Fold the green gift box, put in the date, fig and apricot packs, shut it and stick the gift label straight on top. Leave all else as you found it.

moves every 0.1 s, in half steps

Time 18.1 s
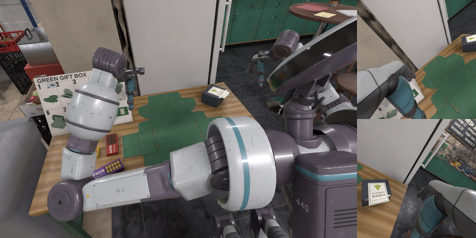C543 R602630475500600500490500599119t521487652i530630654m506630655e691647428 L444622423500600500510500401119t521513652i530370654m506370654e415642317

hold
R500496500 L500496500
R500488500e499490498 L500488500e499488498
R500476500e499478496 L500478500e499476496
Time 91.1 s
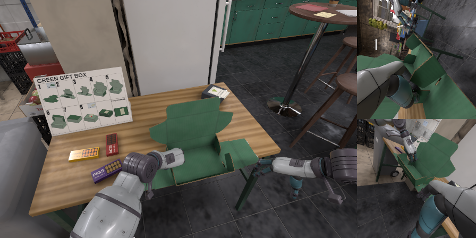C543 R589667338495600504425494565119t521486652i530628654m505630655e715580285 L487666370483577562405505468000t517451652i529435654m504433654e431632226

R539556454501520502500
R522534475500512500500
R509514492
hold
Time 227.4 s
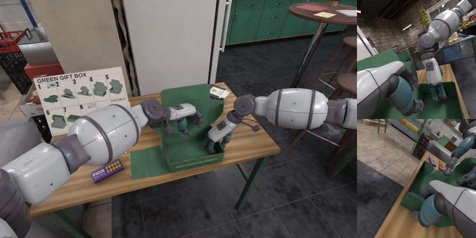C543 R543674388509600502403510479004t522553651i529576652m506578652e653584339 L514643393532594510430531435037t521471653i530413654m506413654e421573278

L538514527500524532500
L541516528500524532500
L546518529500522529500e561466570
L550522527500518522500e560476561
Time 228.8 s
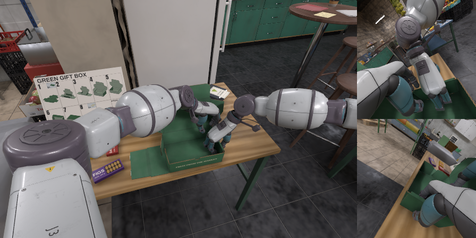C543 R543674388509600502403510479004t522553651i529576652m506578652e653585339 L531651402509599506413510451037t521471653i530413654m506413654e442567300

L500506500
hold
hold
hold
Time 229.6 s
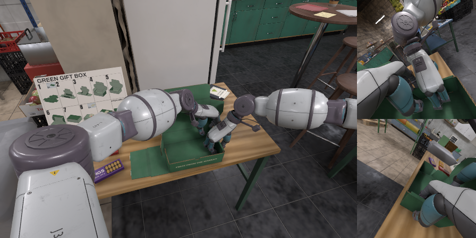C543 R543674388509600502403510479004t522553651i529576652m506578652e653585339 L531655402509599506413511451037t521471653i530413654m506415653e443569300

L501530502e507510503
L498536501m500497502e507512503
L496536501m500496503e507512503
Lm500495504
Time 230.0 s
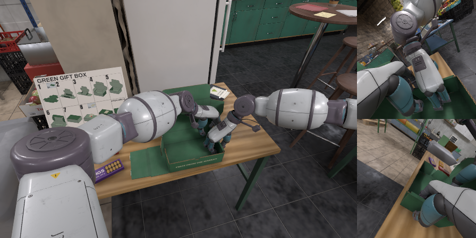C543 R543674388509600503403510479004t521553651i529576652m506578653e653585339 L532656402511599508414513451035t521471653i530414654m506417651e443570300

hold
Lm500494505
Li500499501m500493506
Lm500492506
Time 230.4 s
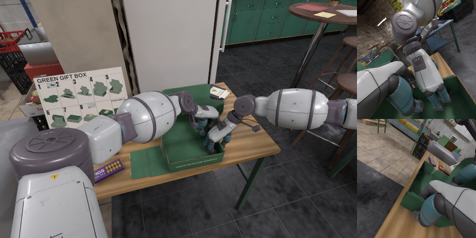C543 R543674388509600503403510479004t521553651i529576652m506578653e653585339 L532656402511599508414514451036t522471653i530414655m506417652e443571299

Li499499501m500491507
Lm499490506
Lm499490506
Rt502515494i500492498m500497499 Lm499489506
R503520501t501505498i500497499m500499499 Lm499488506
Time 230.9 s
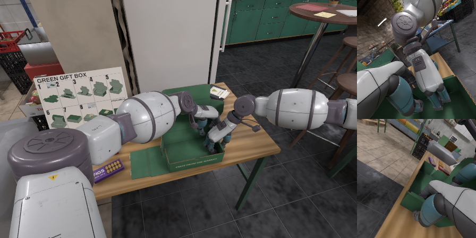C543 R543674388509600503403510480004t521553651i529576652m506578653e653585339 L531655402511599508414514451036t522471653i529413655m506416653e443571299

R503518501t500499500i500501500m500501500 Li500500499m499488506
R500514500 Lm499487506
R498508501i500502501m500501500
R497502499498498501500t501500500m500502501 Li501500500m499486507
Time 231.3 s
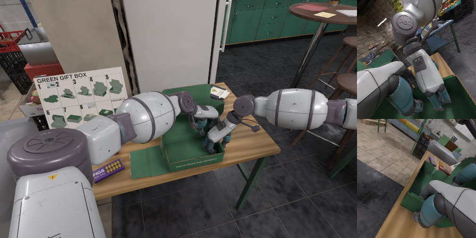C543 R543674388510599503403510479007t521550651i529576652m506579653e653585339 L531656402511599508414514452037t522471653i529412654m506416653e442571299

R496496501t501498500i500505501m500504501 L498534501m499485507
R494494502t501490500i500511501m500508500 L498530501i501501500
R492492503t501480501i501515502m500509501 L500524500
R495494503t500479501i501510502 L499510498i499508499m499488503
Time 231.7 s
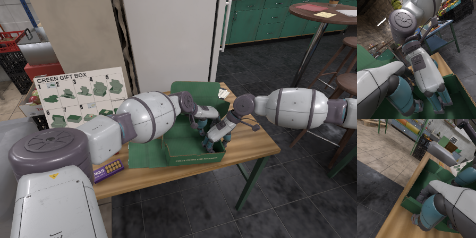C543 R542672387509600502403509479028t522539652i529588654m506587653e653584339 L532656402511599508414513452042t522471653i531406655m506412657e442571299

R498496504t500489501i501504501m500502501 L499498498i498511498
Rt500498500m500499500 L500486500i498512498
Rt500502500i500498500m500498500 L502478499i498514498m500489501
L501484497i500505499m501500498
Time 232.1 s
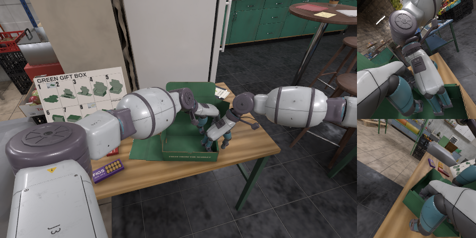C543 R542671388509600502403509479040t522529653i530591655m506588654e653584340 L531653402509599506413511451042t521471653i529417654m505401659e442568300

Ri500497500 Li500498501m501509496
Li501495501m501511496
Ri500497500
Li500498500
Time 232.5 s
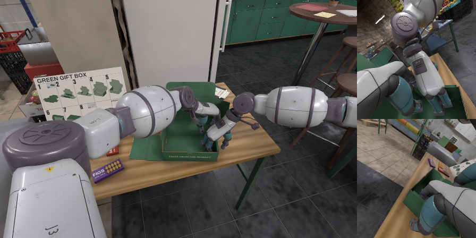C543 R542671388509600502403509479038t522529653i530588655m506587654e653584340 L531652402509599506413511451038t521471653i530414655m506412655e442567300

hold
R501504497 L501504497
R501506497 L501504494
hold
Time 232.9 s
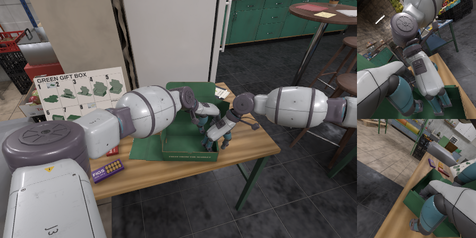C543 R542671387509600502403509479037t522529653i530587655m506587654e653584340 L531652401509599506413510451038t521471653i530413654m506413655e442567300

R502504499
hold
hold
R502500499499500506500t500502500i500496500m500497500 L464492493t500504500i500496500m500496500e478492486
R502498499498500511500t500503500i500495500m500496500 L427482482t500508500i500492500m500493500e452484468
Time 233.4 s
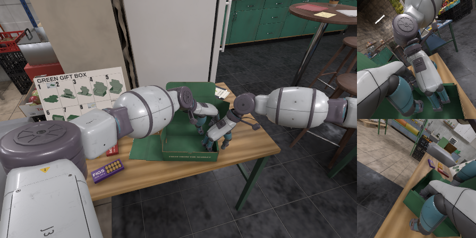C543 R542671388507600502403507479035t522530653i530585655m506586654e654584339 L527651400509599505413510451042t521473653i530411654m506410655e440566299

R504494499496502512500t500503500i500498500m500496500 L405476460498496501500t500510500i500490500m500490500e429474449
R501492497498500511500t499503500i500501500m500496500 L414482437497492502500t500511500i500489500m500489500e425468439
R500492500t499503500i500502500m500496500 L422484424496488505500t500511500i500489500m500489500e426456437
R502498499499500503500t500503500m500496500 L430486417494488506500t500511500i500489500m500489500e430450436
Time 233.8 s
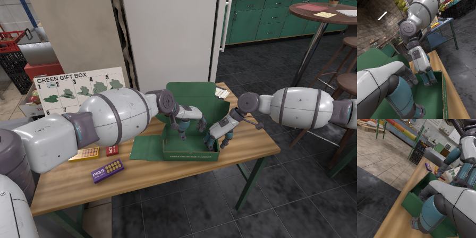C543 R542669387500600501402501479028t521534653i530585655m506580654e657585337 L510646387506600505416508446070t521487653i530397655m506397655e425559287

R502506499t500503500m500496500 L435494411494486506500t500511500i500489500m500489500e434452434
Rt500503500m500496500 L436492413494486506500t500511500i500490500m500489500e439450430
R498500501t500503500m500495500 L441494409493484504500t500511500i500490500m500490500e444454427
R501504497t500503500m500495500 L443498408495482503500t500511500i500490500m500490500e448460424
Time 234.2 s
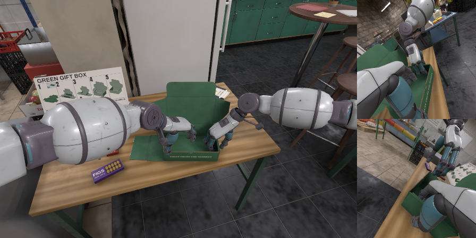C543 R542669388500600500402500479022t521538653i530585655m506575654e657586337 L497645369502600502423503437098t521501653i530383655m506383655e412548272

R501506497t500503500m500495500 L447506403497480502500t500511500i500493501m500489500e450470418
R502504499t500503500m500501500 L450506401497478502500t500510499i500494500m500489500e451476413
R503506493t500503500 L451512398496478501500t500507499i500493499e453490409
R507502488t500503500 L452510400496478501500
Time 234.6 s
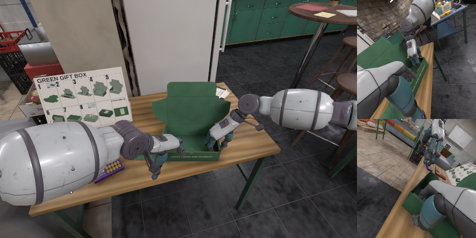C543 R542670387500600500402500479018t522541653i530585655m506575654e657586337 L486647348501600501434501425119t521513652i530373654m506371655e402544254

R509500477500498500500t500503500 L454514400498478501500i500496499
R512500468t500503500e522492493 L458520398498476501500
R516504463t500503500e527492489 L463536399500474500500
R519502463500498500500t500503500e528492488 L470546402502474499500
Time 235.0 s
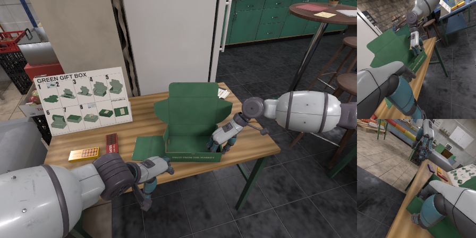C543 R545670380500600501402500478015t522545653i530585655m506576655e662585335 L478652328501600502448502415119t521514652i530370654m506370655e394549231

R516502463 L476560403502472499500
R514502467t499503500 L478566406503472498500
R509500474498498501500 L481568407504470499500
R508500483t500503500 L486564411506472498500
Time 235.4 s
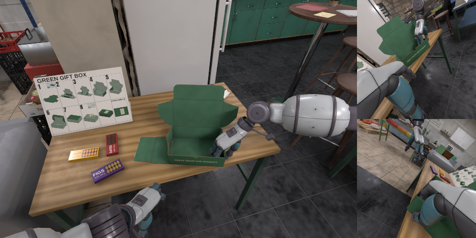C543 R547670374500600500403500477012t521548653i530585655m506576655e666584333 L474665308501600504467504406119t521514652i530370654m506370655e392559210

R504500492t500503500 L491556422506474498500
L493548437504480499500
Rt500499500i500499500m500499500 L496528466502488499500
Rt500504498i500495499m500497499 L499512488
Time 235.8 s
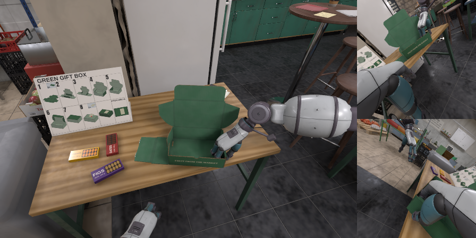C543 R548670373500600500403500476010t521549653i530585655m506576655e667585333 L473672298502600507479507403119t521514652i530370654m506370655e393563200

Rt501509496i500492498m500496498
Rt501511496i500492498m500495498
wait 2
R499498498t501510497i500494499 L500498500
R500496500 L498498501
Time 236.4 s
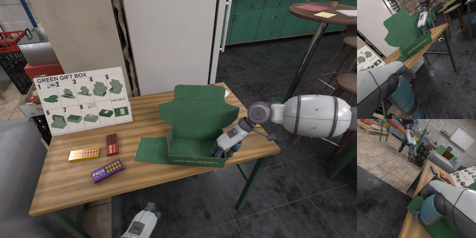C543 R548670373500600500403500476005t522552652i530581654m506574654e667585333 L473673298502600507479507403119t521514652i530370654m506370655e393563200

Rt501511496i500493498
Rt501512496i500492498m501495498
hold
Rt501514495i500491498m500494498
Lt503515494i501496498m500489498
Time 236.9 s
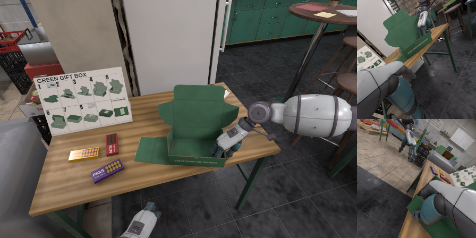C543 R548670373500600500403500477004t522552652i530581654m506574654e667584333 L472672298502600507479507403119t521514652i530370654m506370655e392563200

Ri500490497 Lt504517493i503496499
Rt501515494 Lt503517492i503496498m501489497
Lt500513493i502496499m501489497
Li501496498m500490496
